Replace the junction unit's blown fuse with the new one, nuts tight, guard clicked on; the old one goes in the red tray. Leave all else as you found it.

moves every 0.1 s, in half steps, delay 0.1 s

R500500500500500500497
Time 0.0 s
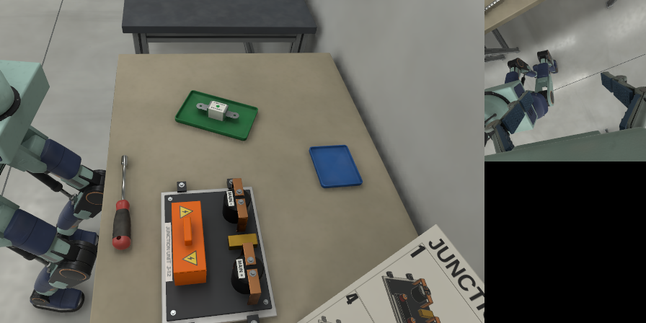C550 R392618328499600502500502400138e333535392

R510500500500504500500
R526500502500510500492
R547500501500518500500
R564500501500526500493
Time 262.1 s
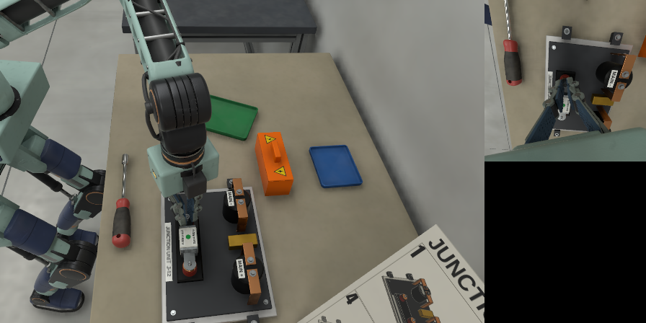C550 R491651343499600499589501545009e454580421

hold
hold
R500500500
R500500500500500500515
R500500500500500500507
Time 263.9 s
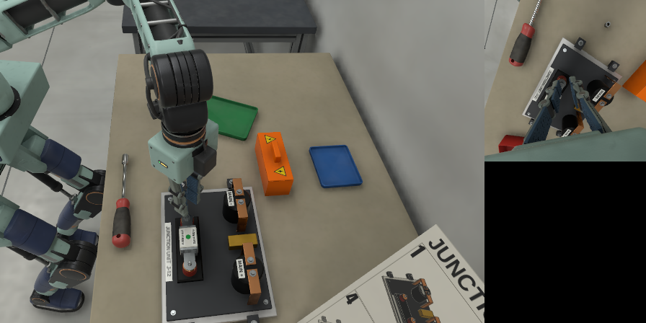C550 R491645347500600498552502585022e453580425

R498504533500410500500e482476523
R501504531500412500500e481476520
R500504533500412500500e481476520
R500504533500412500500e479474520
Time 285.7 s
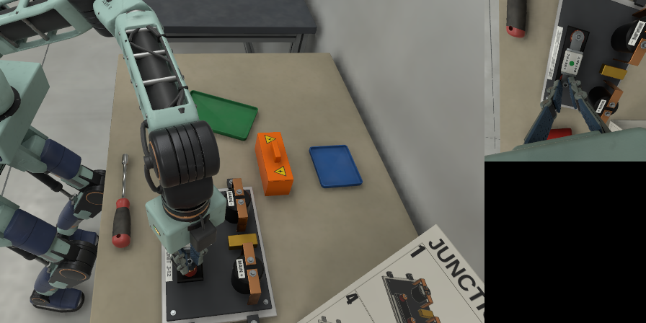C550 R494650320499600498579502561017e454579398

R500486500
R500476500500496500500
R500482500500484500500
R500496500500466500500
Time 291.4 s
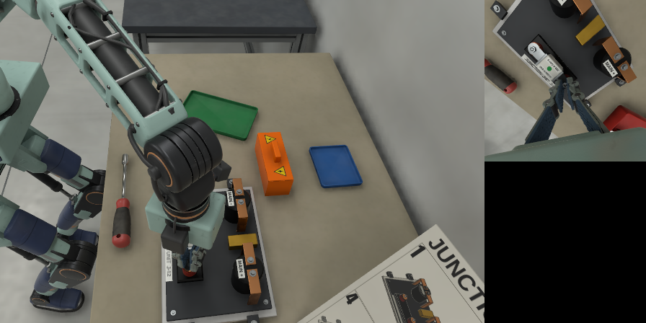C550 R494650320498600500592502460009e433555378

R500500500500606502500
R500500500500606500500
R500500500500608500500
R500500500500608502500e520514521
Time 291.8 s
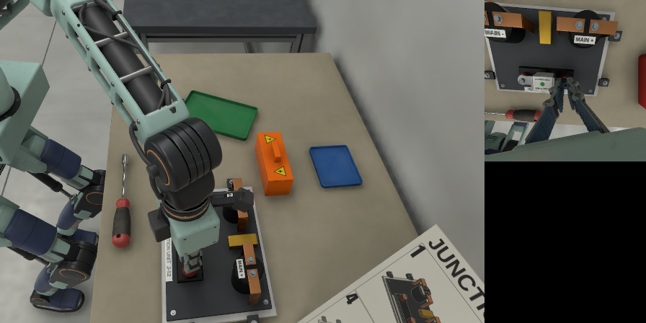C550 R495650320499600502526502404009e437557382

R500500500500604502500
R500500500500606500500
R500500500500604500500
R500500500500604500500e520516519
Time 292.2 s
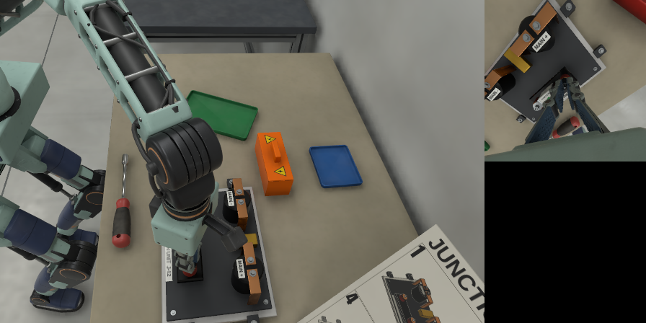C550 R495650320500600503449503414009e440560386

R500500500500606500500
R500500500500604500500
R500500500500606500500
R500500500500604500500
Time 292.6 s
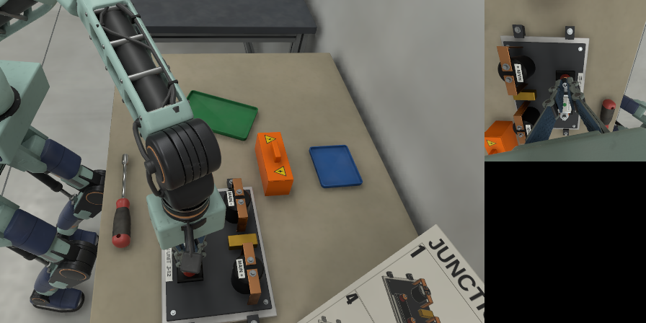C550 R495650320502600502403503477009e444563390

R500500500500606500500e519522515
R500500500500606500500
R500500500500606502500
R500500500500604502500
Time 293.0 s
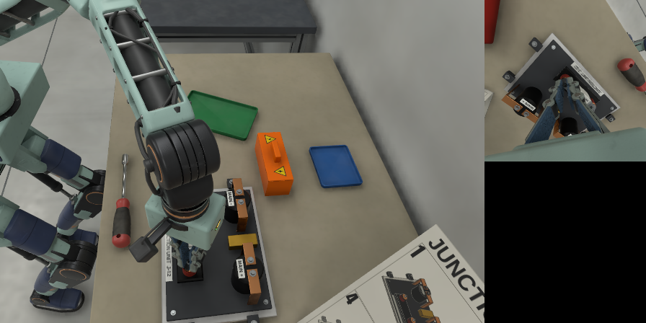C550 R495650320503600500411503545009e447566393

R500498500500604500500e516520512
R500498500500606500500
R500498500500608500500
R500498500500608500500
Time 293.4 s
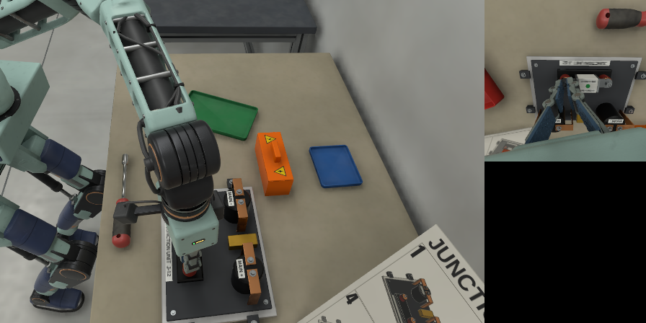C550 R494650320502600499469502595009e450571395

R500498500500604500500e514524510
R500498500500604500500
R500498500500600502500
R500500500500576502500
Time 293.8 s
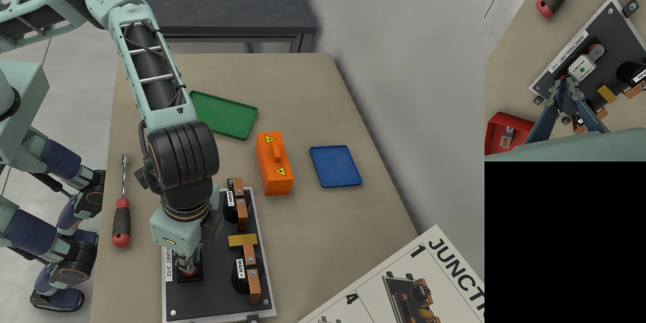C550 R494651320501600498548502588009e452575397

R500500500500548500500
R500500500500524500500
hold
hold
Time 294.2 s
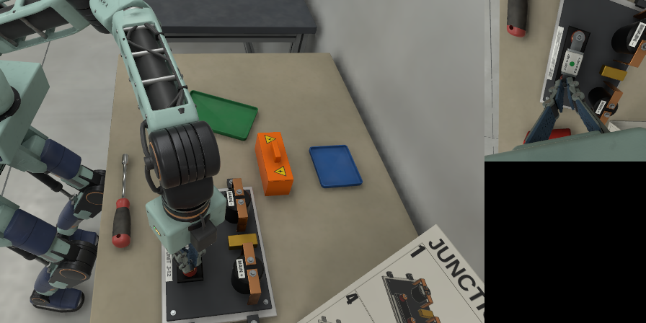C550 R494651320499600498579502561009e453577397

R500500500500500500514
R500500500500500500507
hold
hold
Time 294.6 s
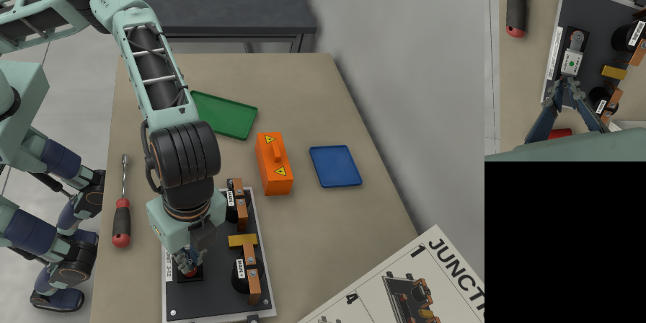C550 R494650320499600498579502561017e453577397

R500498500
R500486500
R500476500500496500500
R500482500500484500500
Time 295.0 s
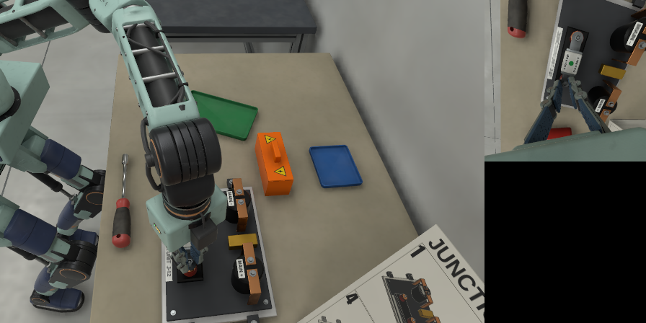C550 R494648320499600498578502562017e453576397

R498494500500466500500e498496500
R498500500500436500500
R500502500500408500500
R500500500500398500500e492484492
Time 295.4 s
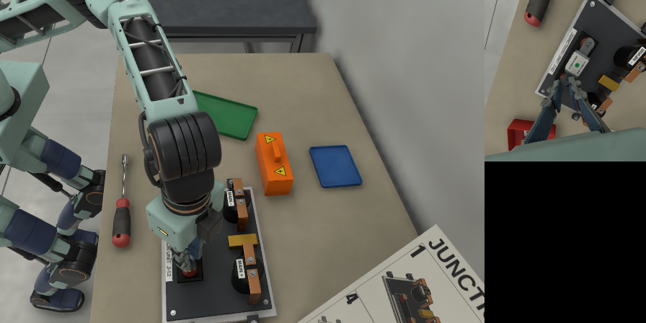C550 R494647320500600498551502586017e452574397

R500500500500394500500
R500500500500394500500
R500498500500394498500
R500500500500394498500e490482491
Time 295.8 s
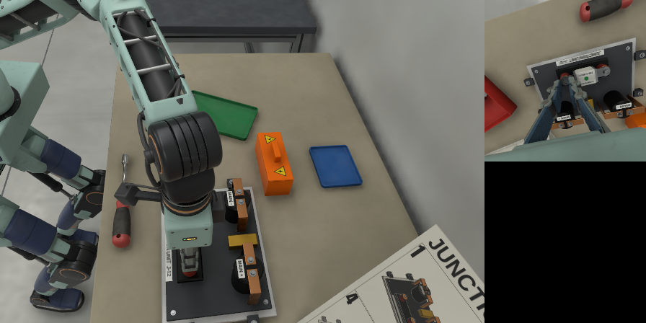C550 R494647319502600498475502597017e449570395

R500500500500392500500
R500500500500396500500
R500498500500394500500
R500500500500394500500e486484490
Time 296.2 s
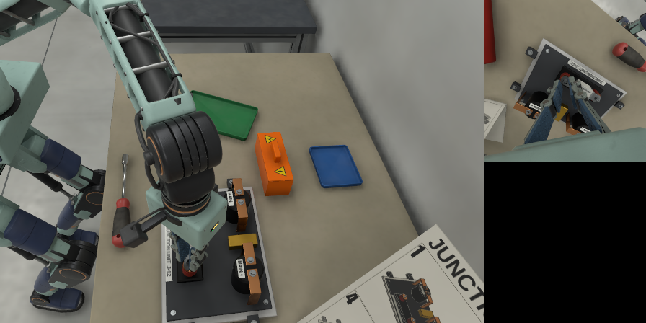C550 R495647319503600500413502549017e447566392

R502500500500394500500
R500500500500396500500
R500498500500392498500
R500500500500394498500e486486489
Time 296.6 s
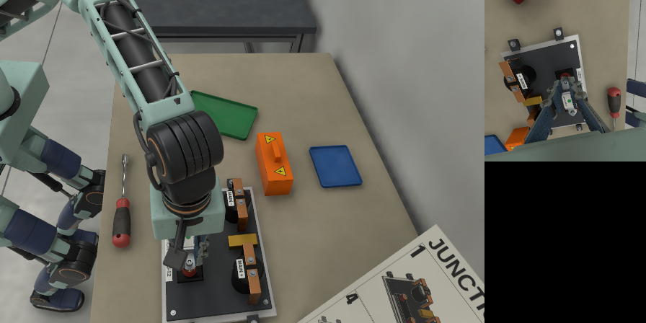C550 R495647320502600502404502471017e443562389

R500500500500396500500
R500502500500394500500
R499500498498396500500
R500500500500394500500
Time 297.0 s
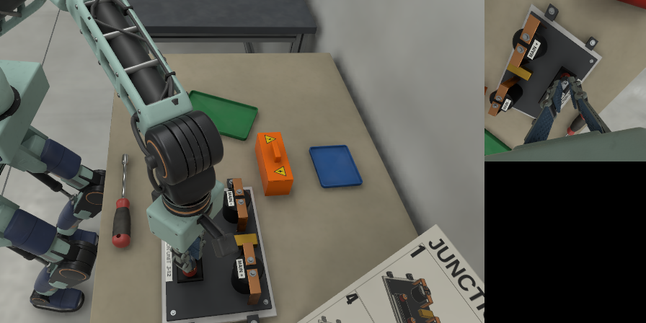C550 R495647320500600503463502407017e439558385

R501500502500396500500
R500500500500394500500e487490487
R498498500500396500500
R500500500500394500500
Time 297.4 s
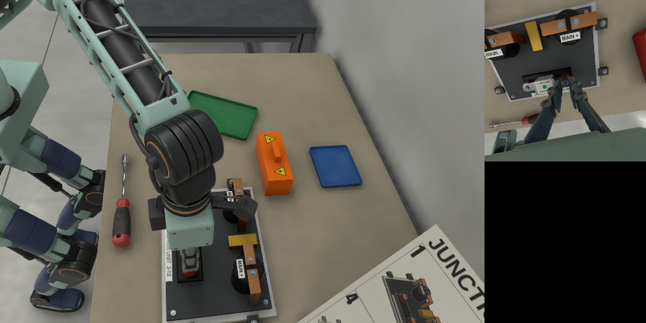C550 R495647320498600502540502409017e436556382

R500500500500394498500
R500500500500394498500
R500500500500394500500e487496487
R500500500500396500500
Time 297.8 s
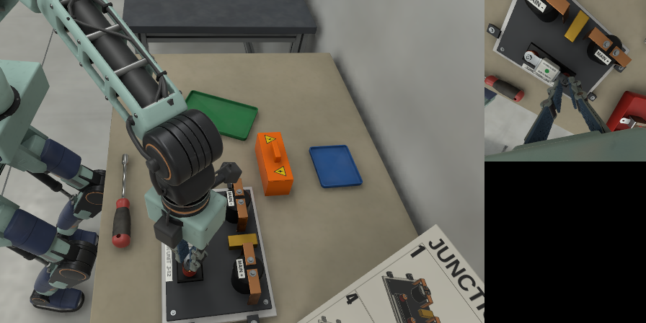C550 R494647320498600500590502457017e433554378

R500500502500394500500
R498498500500394500500
R500500500500398500500
R502500500500424498500
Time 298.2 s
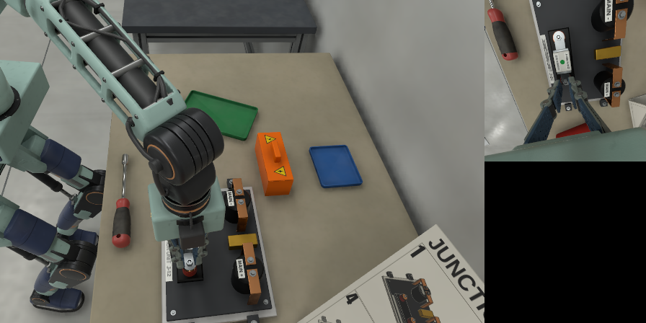C550 R494647320498600498591502542017e429553373

R500502500500450498500
R500508500500478500500
R500516500500494500500
R500516500
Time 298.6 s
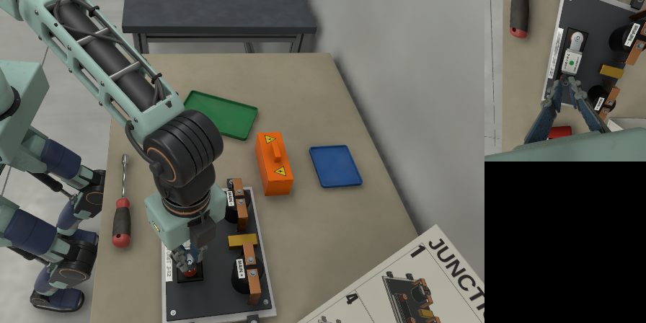C550 R494648320499600498579502562017e428553372

R500512500
hold
hold
hold
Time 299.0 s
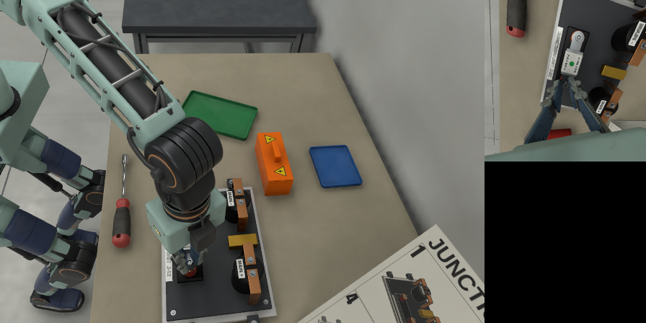C550 R494650320499600498579502562017e429554372

R500500500500500500484
hold
hold
hold
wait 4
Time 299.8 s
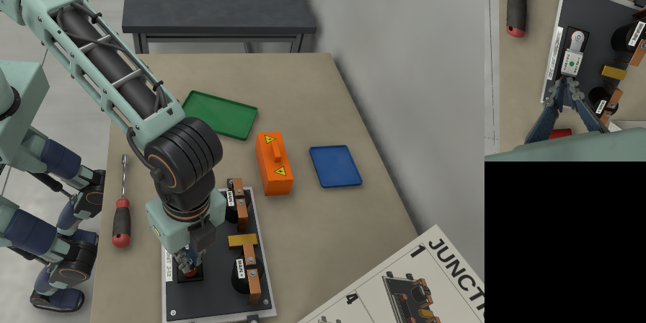C550 R494650320499600498579502562010e429554372

R500500500500502500500
R500500500500516500500e506500510
R500500500500534500500
R500500500500564500500
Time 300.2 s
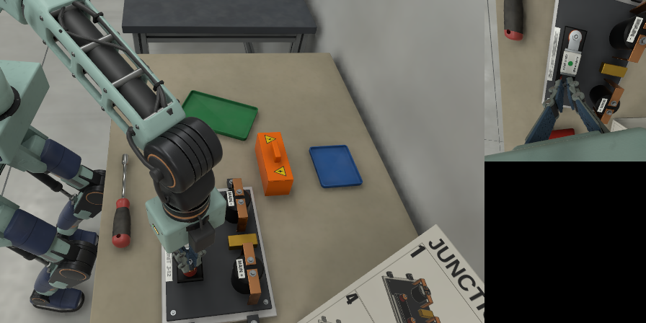C550 R494650320499600498584502555009e429554373

R500500500500592500500
R500500500500604502500
R500500500500604502500
R500500500500604502500e519508523
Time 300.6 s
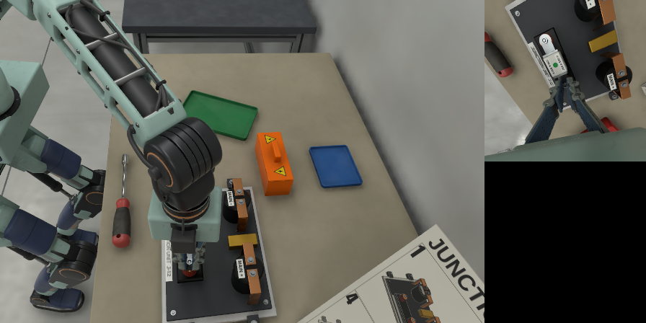C550 R494651320498600499599502490009e432554376

R500500500500606500500
R500500500500606500500
R500500500500608500500
R500500500500604502500
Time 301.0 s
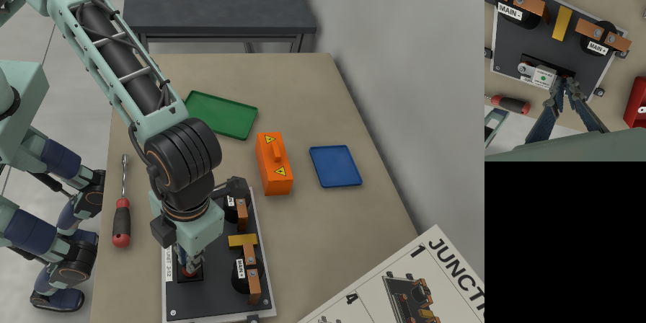C550 R494651320498600501562502421009e435556380

R500500500500604502500e520514521
R500500500500608500500
R500500500500606500500
R500500500500606500500
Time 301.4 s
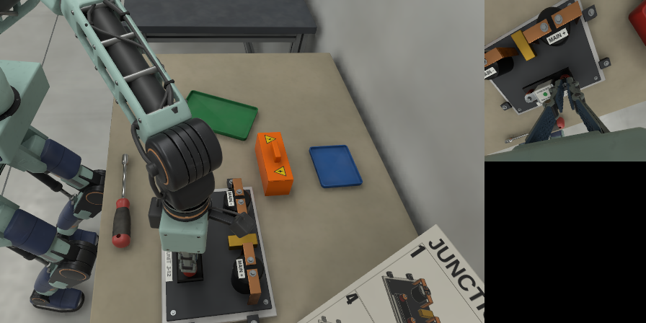C550 R495651320499600502487502401009e438558384

R500500500500606500500e518516519
R500500500500606500500
R500500500500606500500
R500500500500606500500
